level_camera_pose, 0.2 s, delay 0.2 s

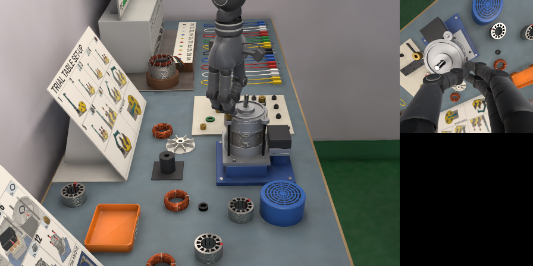R 54 529 967, 1 100 0, -58 0 -82, 0, tips 0 -4 173, 15 6 178, -15 6 178. Base. Camera 727, -2 53 85, 100 3 0
R513632492501600500442500418000t500500500i500500500m500500500 B500500500

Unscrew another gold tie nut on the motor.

R513634492501600500513500401000t500502499i500495498m500496498
